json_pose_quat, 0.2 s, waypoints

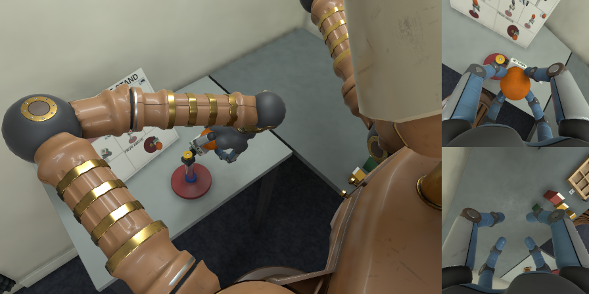R 120 -761 268, 0 0 -100, 31 95 0, 70, tips 0 -45 179, 45 0 179, 0 45 179, -45 0 179. L 497 -142 251, 57 -2 -82, 78 -30 55, 59, tips 0 39 179, 38 1 178, 0 -40 178, -39 0 178. Camera 102 276 973, 39 -45 -80, -75 -66 0
{"right": {"position": [0.120, -0.761, 0.268], "rotation": [0.001, 0.156, 0.988, 0.001], "gripper": 0.070, "thumb": [0.000, -0.045, 0.179], "index": [0.045, 0.000, 0.179], "middle": [0.000, 0.045, 0.179], "ring": [-0.045, 0.000, 0.179]}, "left": {"position": [0.497, -0.142, 0.251], "rotation": [0.185, 0.771, 0.561, 0.236], "gripper": 0.059, "thumb": [0.000, 0.039, 0.179], "index": [0.038, 0.001, 0.178], "middle": [0.000, -0.040, 0.178], "ring": [-0.039, 0.000, 0.178]}}

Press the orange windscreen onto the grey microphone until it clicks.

{"right": {"position": [0.120, -0.760, 0.268], "gripper": 0.069, "index": [0.044, 0.000, 0.179]}, "left": {"position": [0.494, -0.140, 0.248], "rotation": [0.187, 0.776, 0.555, 0.235], "gripper": 0.044, "thumb": [0.000, 0.017, 0.169], "index": [0.009, -0.001, 0.164], "middle": [0.001, -0.010, 0.165], "ring": [-0.010, 0.000, 0.165]}}
